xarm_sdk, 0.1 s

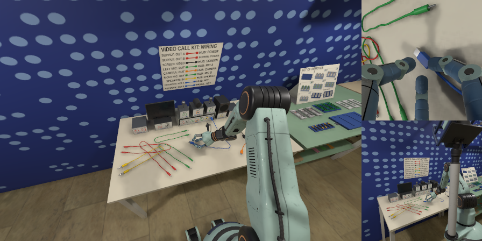R 519 -33 36, 42 58 -69, -41 -56 -72, 20, tips 0 -18 147, 16 9 147, -16 9 147. Base. Head -14 44. Camera 52 190 731, 70 -17 -69, -24 -97 0
arm.set_servo_cartesian([519.0, -32.9, 35.9, -134.0, 0.3, -36.2])
arm.set_gripper_position(121)
arm.move_thumb(0.0, -17.8, 146.9)
arm.move_index(15.6, 8.9, 146.8)
arm.move_middle(-16.1, 9.4, 146.7)
base.move(0.0, 0.0, 0.0)
head.move(-14.0, 43.9)

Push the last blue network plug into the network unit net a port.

arm.set_servo_cartesian([519.9, -33.0, 21.4, -133.9, -0.2, -35.0])
arm.move_thumb(0.0, -17.9, 146.9)
arm.move_index(15.7, 9.4, 147.2)
arm.move_middle(-15.9, 9.3, 146.6)
